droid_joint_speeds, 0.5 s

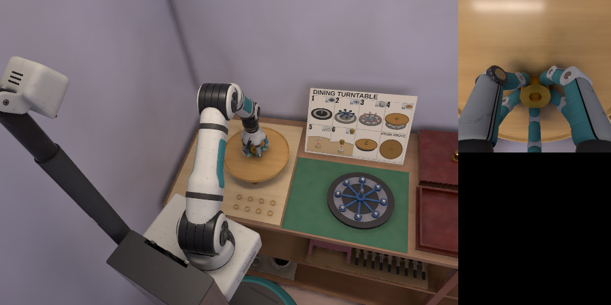R joints -19 53 92 1 35 -33, 601 190 110, 0 1 -100, 63 78 1, 36, tips 0 -25 146, 25 -8 146, 16 21 146, -16 21 146, -23 -8 146. Torso joints 805. Base. Camera -185 -410 1352, 45 44 -78, 52 -84 -17

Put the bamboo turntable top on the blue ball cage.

[0.42, -0.19, 0.30, 0.00, -0.10, -0.42, 0.87, 0.000, 0.000, 0.000, 0.000, 0.000, 0.000, -0.001, 0.003, -0.001, 0.000, 0.000, 0.000, 0.000, 0.000, 0.000, 0.000, 0.000, 0.000, 0.000]
